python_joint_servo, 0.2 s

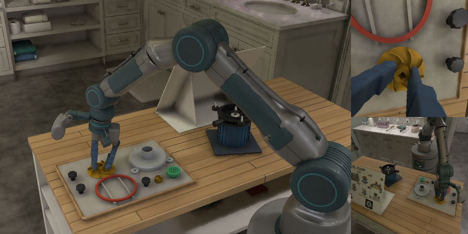R joints -34 48 82 7 43 47, 574 395 33, 5 13 -99, 29 95 14, 24. Torso joints 185. Camera -511 624 805, 80 -37 -48, -41 -91 2
arm.servo_j([-0.598, 0.840, 1.431, 0.120, 0.758, 0.812])
arm.gripper.move(0.024)
torso.move(0.185)

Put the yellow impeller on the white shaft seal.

arm.servo_j([-0.598, 0.816, 1.432, 0.117, 0.781, 0.817])
arm.gripper.move(0.015)
